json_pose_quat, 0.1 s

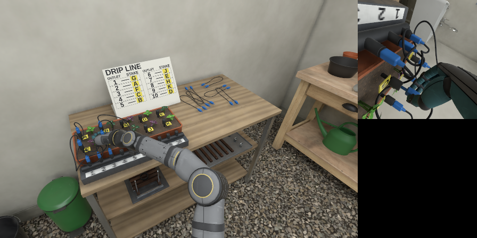R 700 126 985, 94 0 -35, 0 100 0, 7, tips 12 29 104, 18 48 105, 4 49 105. Base. Camera 31 66 1544, 71 -32 -63, -40 -91 0
{"arm": {"position": [0.700, 0.126, 0.985], "rotation": [0.570, 0.000, 0.822, 0.002], "gripper": 0.007, "thumb": [0.012, 0.029, 0.104], "index": [0.018, 0.048, 0.105], "middle": [0.004, 0.049, 0.105]}, "base": [0.000, 0.000, 0.000]}

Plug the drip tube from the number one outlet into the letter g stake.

{"arm": {"position": [0.699, 0.126, 0.982], "gripper": 0.000, "thumb": [0.014, 0.045, 0.098], "index": [0.017, 0.036, 0.101], "middle": [0.004, 0.044, 0.103]}}
